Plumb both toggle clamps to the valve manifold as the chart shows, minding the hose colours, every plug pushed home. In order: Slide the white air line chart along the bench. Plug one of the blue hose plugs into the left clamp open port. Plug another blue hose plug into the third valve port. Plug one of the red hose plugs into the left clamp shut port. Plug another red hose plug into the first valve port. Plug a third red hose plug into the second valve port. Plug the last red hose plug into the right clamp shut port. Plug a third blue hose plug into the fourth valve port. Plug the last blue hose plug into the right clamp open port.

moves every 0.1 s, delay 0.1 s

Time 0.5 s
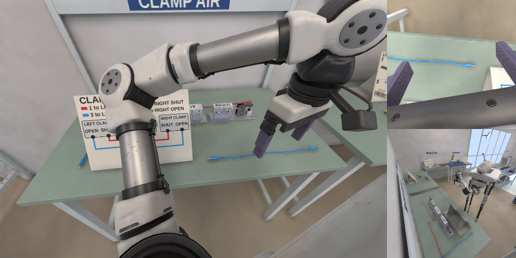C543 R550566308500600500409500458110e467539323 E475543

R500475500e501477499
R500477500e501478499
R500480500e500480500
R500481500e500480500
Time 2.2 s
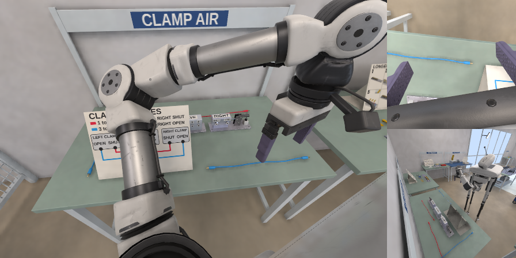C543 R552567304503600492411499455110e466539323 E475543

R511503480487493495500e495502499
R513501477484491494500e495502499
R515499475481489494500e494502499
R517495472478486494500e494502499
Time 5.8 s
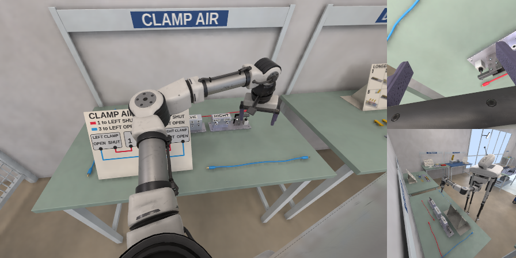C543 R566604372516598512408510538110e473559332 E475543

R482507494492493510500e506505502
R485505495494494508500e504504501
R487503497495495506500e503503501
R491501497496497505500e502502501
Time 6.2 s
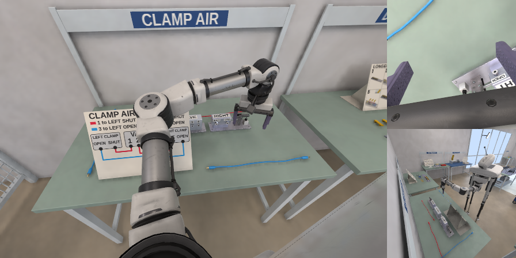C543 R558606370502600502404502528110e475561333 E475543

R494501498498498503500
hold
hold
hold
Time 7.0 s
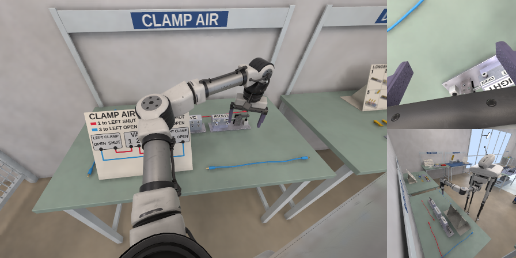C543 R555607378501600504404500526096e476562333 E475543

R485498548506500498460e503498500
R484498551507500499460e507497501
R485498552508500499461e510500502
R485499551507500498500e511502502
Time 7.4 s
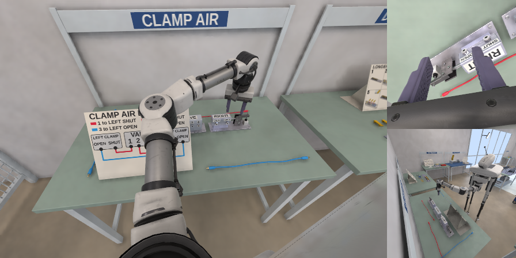C543 R548606400503599513404500526038e479562334 E475543

R485500548507500498500e512502502
R486500542507500499500
R489499532505500499500
R493499522504500499500
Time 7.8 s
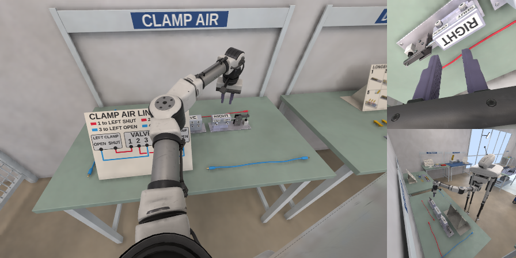C543 R542606418506598521404500526028e485563335 E475543

R497499512
hold
hold
hold
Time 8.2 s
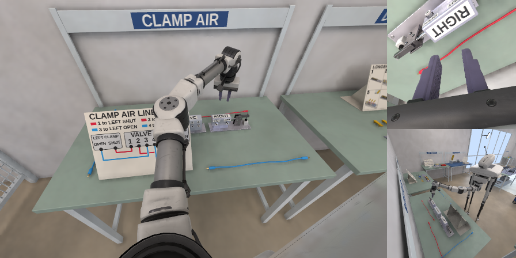C543 R542606421506597523404500527028e486564335 E475543

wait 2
R502497500
R505494501501501499500
R508491501502501498500
R509489501502500497500e502501500
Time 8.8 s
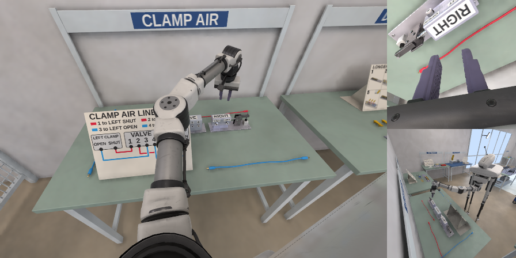C543 R543603421508597524404501527028e487563335 E475543

R511486502502500496500e504503500
R513483502503501496500e505502500
R514480502504501496500e505501500
R515477502504500494500e506501501
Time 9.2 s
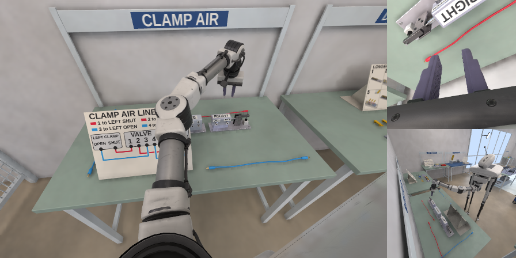C543 R548596422513595528404505528028e489563335 E475543

R515475502504499493500e506501502
R515474502504499493500e507501501
R514472503504500493500e508501501
R512470503504499492500e509502501
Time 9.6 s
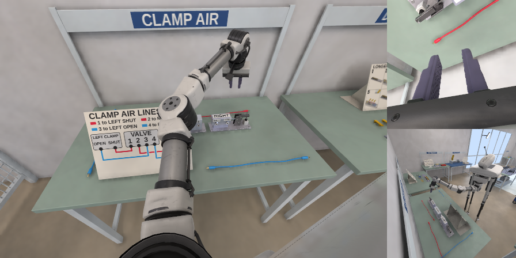C543 R555585422522592533405513528028e492563335 E475543

R511469503504498491500e508502501
R510469502503498490500e508503500
R507468503503497489500e508502501
R504471504502497489500e509503500
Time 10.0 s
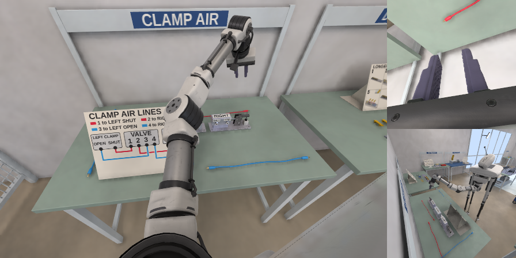C543 R559571424534586538407525526028e496564335 E475543

R501472505501496489500e509503500
R499474504501496489500e509504501
R496478505500495488500e508507500
R493483506498494488500e509506500
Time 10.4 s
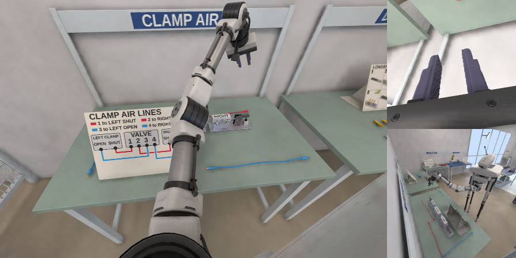C543 R559558426547578542412543520028e500566335 E475543

R490486507497494488500e508505500
R489492507496494488500e508507500
R488497507494494488500e509507499
R487498506493493489500e511504499
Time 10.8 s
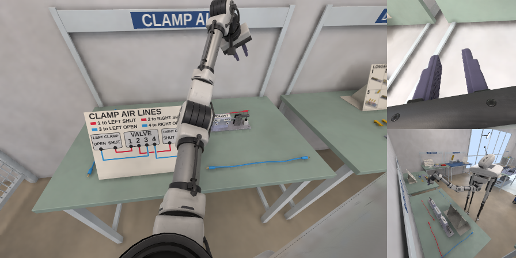C543 R555554428556571542419557511028e503568335 E475543

R488499503492491491500e513503499
R489500501491490492500e515501499
R490502498489491493500e516498497
R492508496487491494500e517497497
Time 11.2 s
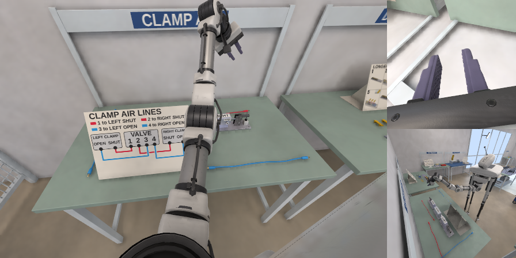C543 R549554429561569539429569489028e509569334 E475543

R494514495485491495500e518498495
R497519493484492495500e518499495
R500524490483493496500e517500496
R503528488482494497500e517500495
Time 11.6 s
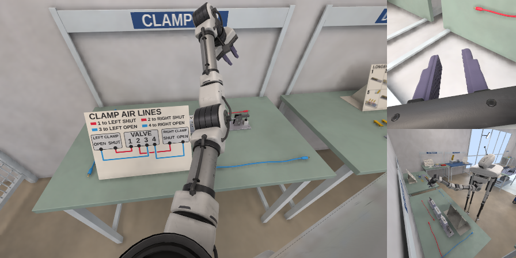C543 R547561427562572531436570467028e517569333 E475543

R504530489485496499500e519498494
R504529494492499503500e519498494
R502526501501503508500e518496494
R498523505508506512500e519495493
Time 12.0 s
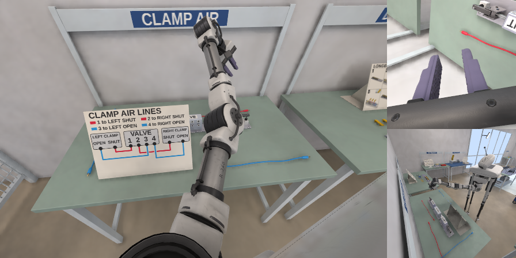C543 R549575424559577522436562455028e525568330 E475543

R495522506510508515500e518496491
R493520506511509516500e517496492
R492520504510510517500e517496492
R493520502508511517500e515496492
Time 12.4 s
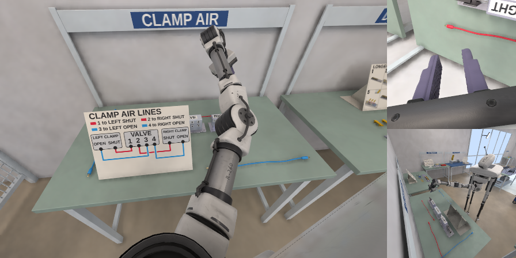C543 R547584426547584526420553472028e533566326 E475543

R494519500506512516500e512496493
R494520498505512516500e513497492
R494519497504512515500e513498492
R496517495503512514500e513497493
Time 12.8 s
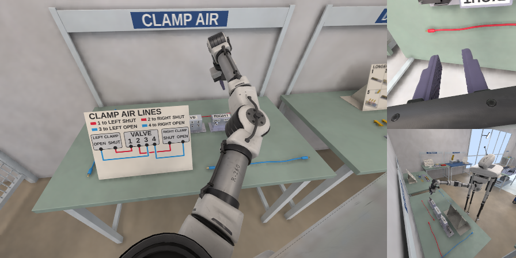C543 R544593425529592527405532494028e538565323 E475543

R496516495502512514500e511497493
R497515495501512513500e508498494
R497513495501511511500e509498494
R498512494500509510500e509499494
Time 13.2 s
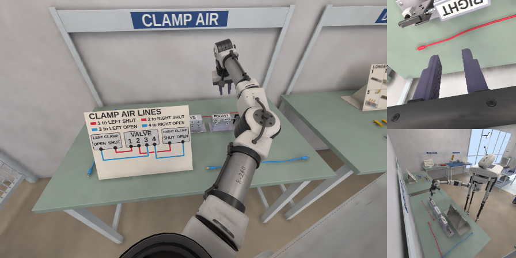C543 R542600423516595526402513513028e543564320 E475543

R498510495500508509500e507498495
R498508496500508507500e505499497
R498506497500506505500e504499498
R500505497499504504500e502499498
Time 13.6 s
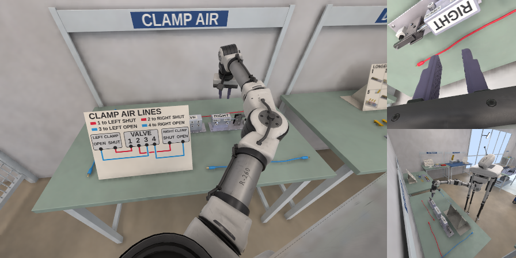C543 R541604421509597524403503523028e545563318 E475543

R501503498499503503500e501499499
R500501499
hold
hold
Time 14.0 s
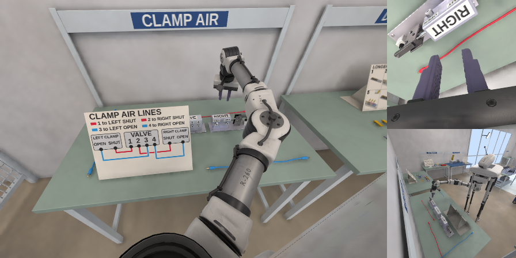C543 R541605420507597523404500526028e546564318 E475543

hold
B500501499
B501504497
B503509494
B505515491
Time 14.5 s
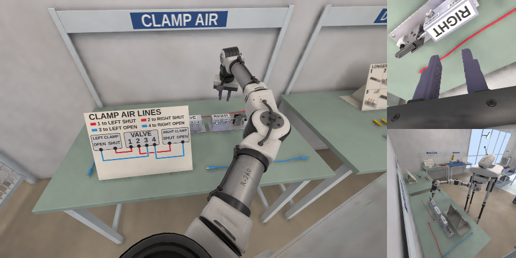C543 R541605420507597523404500526028e545564318 E475543

B506520488
B508525485
B510529481
B511532479
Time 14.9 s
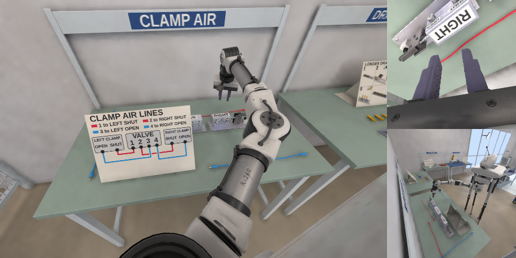C543 R541605421507597523404500526028e545564318 E475543

B511535477
B512538476
B513540474
B514542473
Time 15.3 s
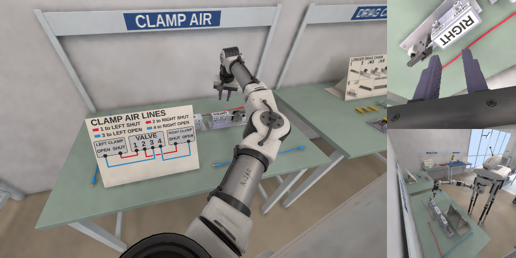C543 R541605421507597523404500526028e547564319 E475543

B514542473
B514541474
B513540474
B513539475
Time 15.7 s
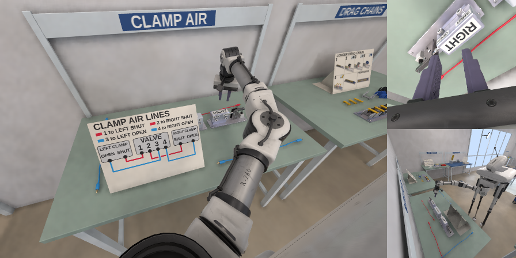C543 R541605421507597523403500526028e545564318 E475543

B512536477
B511533479
B510530481
B508526483
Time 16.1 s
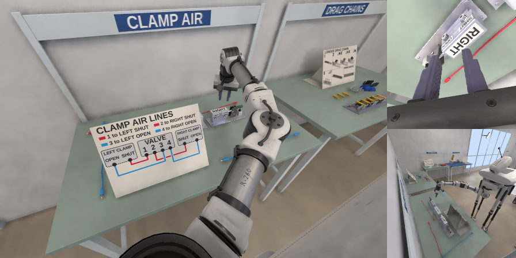C543 R541605421507597523403500526028e546564318 E475543

B506521486
B505516490
B504511493
hold
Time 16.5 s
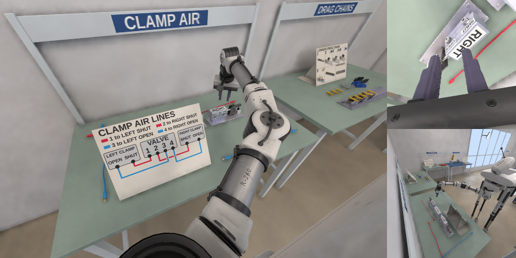C543 R541605421507597523404500526028e546564318 E475543

hold
hold
hold
hold
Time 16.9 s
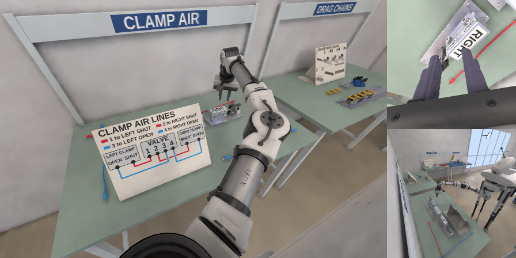C543 R541605420507597523404500526028e545564318 E475543

hold
hold
R499499499500499500534
R493493497501496501500
R485486494501491502500
